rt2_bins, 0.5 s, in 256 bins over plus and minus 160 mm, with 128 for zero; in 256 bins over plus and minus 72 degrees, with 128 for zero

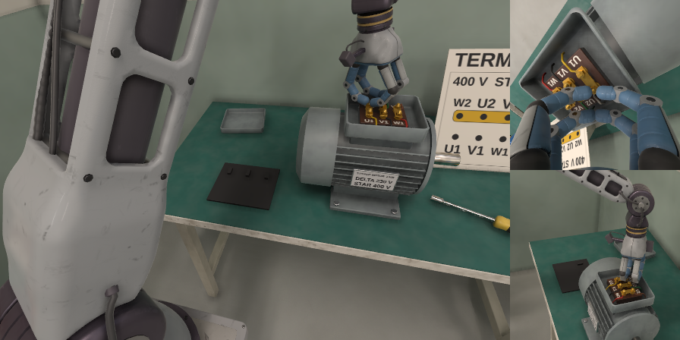R 849 -311 227, -4 -21 -98, 61 77 -19, 5, tips 19 -11 131, 18 10 131, -18 6 130, -18 -6 130. Base. Camera 275 -214 535, 70 23 -68, 25 -96 -7

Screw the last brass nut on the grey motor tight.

0 124 124 128 124 123 93 255 128 128 128 128 128 128 128 128 128 128 128 128 128 128 128
